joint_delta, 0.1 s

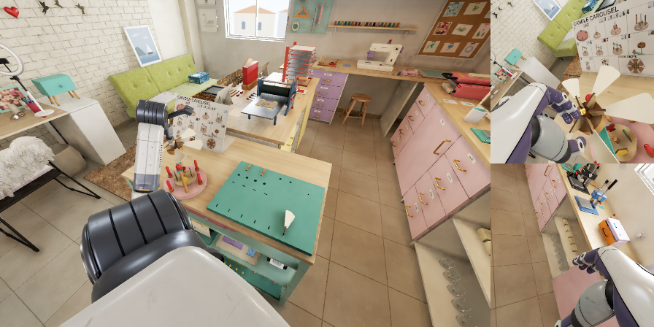R joints 102 40 -82 118 -112 102 -90, 514 -137 423, 0 0 -100, 96 -29 0, 96, tips 15 -12 123, 21 106 124, 4 106 125, -13 107 122, -28 104 102. L joints -9 38 66 115 12 -102 25, 245 714 310, 6 13 -99, -21 -97 -14, 26, tips 15 -26 125, 23 -67 126, 7 -68 125, -10 -40 66, -21 -39 60. Torso joints 822. Head 51 42. Camera 102 64 720, 47 58 -67, 77 -63 0

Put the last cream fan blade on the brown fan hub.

R500500500500500500499500 L489459547569668491368500t499501500i500500500r500500500l500500500
